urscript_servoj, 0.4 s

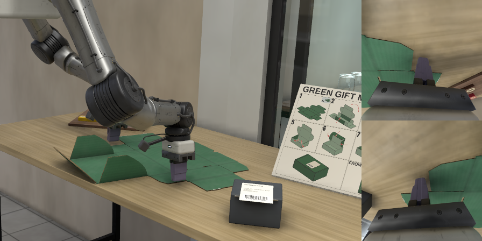R joints 6 36 -38 95 26 -83 36, 364 -304 26, -1 -14 -99, 2 99 -14, 0. L joints 34 27 -82 90 37 -81 67, 373 129 26, 0 14 -99, 2 99 14, 0. Torso joints 523. Base. Camera -422 -1490 532, 54 81 -24, 84 -54 4
servoj([0.1030, 0.6320, -0.6596, 1.6547, 0.4593, -1.4431, 0.6256]) # right
rq_move(255) # right
servoj([0.5933, 0.4731, -1.4251, 1.5727, 0.6380, -1.4060, 1.1656]) # left
rq_move(255) # left
set_torso([0.523])
set_base([0.000, 0.000, 0.0000])

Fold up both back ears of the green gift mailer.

servoj([0.0993, 0.6315, -0.6608, 1.6550, 0.4531, -1.4379, 0.6285]) # right
rq_move(254) # right
servoj([0.5906, 0.4711, -1.4263, 1.5713, 0.6322, -1.4025, 1.1682]) # left
rq_move(252) # left
